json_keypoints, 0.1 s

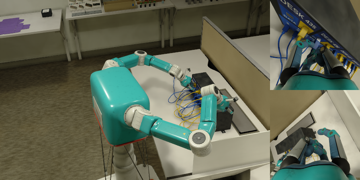R 531 -334 1023, 64 0 -77, -77 0 -64, 0, tips 0 18 95, 18 0 123, 0 -16 67, -18 0 123. L 612 146 839, 62 -19 -76, 72 -23 65, 0, tips 0 -18 95, 11 0 120, 0 16 67, -12 0 120. Base. Camera -305 -1257 2014, 26 77 -58, 93 -36 -7
{"right": {"points": [454.2, -334.2, 1115.3, 538.7, -334.4, 1029.6, 523.4, -334.5, 1016.8], "thumb": [0.0, 18.0, 95.4], "index": [18.5, 0.0, 123.3], "middle": [0.0, -16.3, 66.5], "ring": [-18.2, 0.0, 123.4]}, "left": {"points": [536.8, 168.4, 929.9, 618.8, 143.3, 845.4, 604.3, 147.9, 832.4], "thumb": [0.0, -17.8, 95.4], "index": [11.1, 0.0, 120.0], "middle": [0.0, 16.2, 66.8], "ring": [-12.3, 0.0, 120.4]}, "base": [0.0, 0.0, 0.000]}

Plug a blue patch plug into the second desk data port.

{"right": {"points": [454.3, -334.2, 1115.2, 538.9, -334.4, 1029.5, 523.5, -334.4, 1016.7], "thumb": [0.0, 23.8, 85.5], "index": [18.3, 0.0, 123.3], "middle": [0.0, -16.0, 75.6], "ring": [-18.1, 0.0, 123.5]}, "left": {"points": [539.3, 168.3, 930.8, 621.5, 143.3, 846.4, 607.0, 147.8, 833.4], "thumb": [0.0, -23.3, 85.1], "index": [-2.0, 0.0, 112.9], "middle": [0.0, 16.2, 75.3], "ring": [1.0, 0.0, 113.2]}}
